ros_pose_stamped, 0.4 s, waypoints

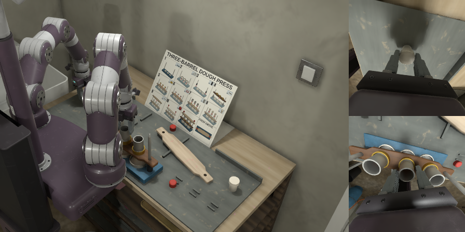R 335 -1 168, 0 0 -100, 33 -95 0, 47. L 460 388 65, 0 0 -100, 100 -9 0, 40. Base. Camera -467 -836 1226, 61 45 -65, 62 -78 4
right_pose: {position: {x: 0.3345, y: -0.0010, z: 0.1677}, orientation: {x: -0.986, y: -0.166, z: 0.001, w: 0.000}}
right_gripper: {position: 0.0468}
left_pose: {position: {x: 0.4602, y: 0.3883, z: 0.0651}, orientation: {x: 0.737, y: 0.676, z: -0.001, w: 0.002}}
left_gripper: {position: 0.0399}
base: {forward: 0.0000, left: 0.0000, turn_left: 0.000}

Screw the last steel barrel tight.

right_pose: {position: {x: 0.3342, y: -0.0001, z: 0.1679}, orientation: {x: -0.990, y: -0.141, z: 0.001, w: -0.001}}
right_gripper: {position: 0.0358}
left_pose: {position: {x: 0.4602, y: 0.3883, z: 0.0646}, orientation: {x: 0.737, y: 0.676, z: -0.001, w: 0.002}}
left_gripper: {position: 0.0367}
